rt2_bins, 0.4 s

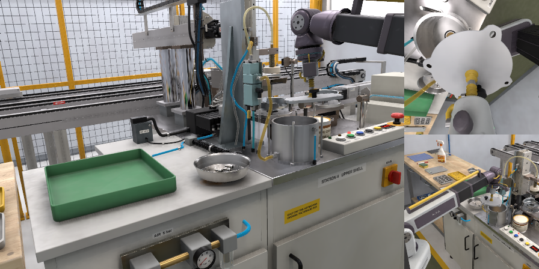R 532 -406 188, -8 8 -99, -99 9 9, 0. Camera 577 538 338, 26 -93 -26, -96 -26 -6

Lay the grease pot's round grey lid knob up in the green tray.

0 129 136 130 126 123 124 255
